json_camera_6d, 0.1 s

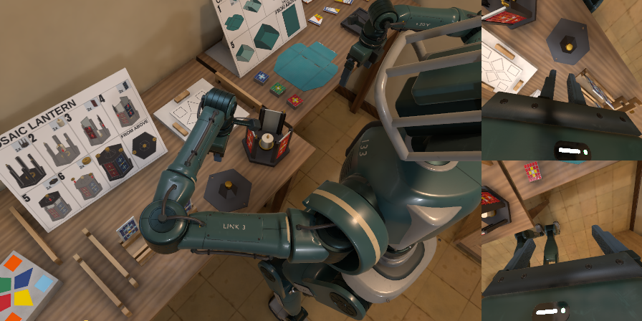R 350 -267 1123, -6 51 86, 74 -56 38, 110. L -58 -21 1001, -6 51 86, -21 84 -51, 23. Base. Camera 1039, 6 -51 -86
{"right": {"position": [0.350, -0.267, 1.123], "rotation": [-0.672, -0.656, 0.343, 0.738, -0.556, 0.383], "gripper": 0.110}, "left": {"position": [-0.058, -0.021, 1.001], "rotation": [0.976, 0.211, -0.058, -0.210, 0.836, -0.506], "gripper": 0.023}, "base": [0.000, 0.000, 0.000]}

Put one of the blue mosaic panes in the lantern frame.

{"right": {"position": [0.350, -0.267, 1.123], "rotation": [-0.672, -0.656, 0.343, 0.738, -0.556, 0.383], "gripper": 0.110}, "left": {"position": [-0.072, -0.007, 0.992], "rotation": [0.997, 0.077, 0.023, -0.055, 0.859, -0.509], "gripper": 0.023}, "base": [0.000, 0.000, 0.000]}
